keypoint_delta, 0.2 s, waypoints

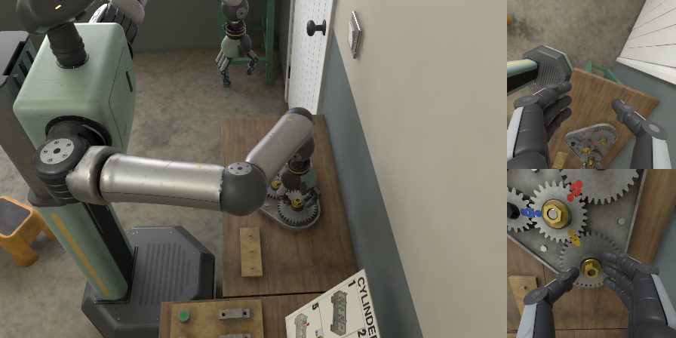R 119 1030 710, 6 100 1, 98 -6 21, 36, tips 0 -28 145, 23 26 147, 0 26 147, -23 25 147. L -59 901 1116, 0 100 0, 94 0 33, 60, tips 0 40 145, 23 -38 147, 0 -38 147, -23 -38 147. Base. Camera 1093, -1 78 62, 100 1 0

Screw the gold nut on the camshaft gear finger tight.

R502500496510499490486500524t500501500i500500500m500500500r500500500 L500500500496499499504499502t500500500i500500500m500500500r500500500 B500500500
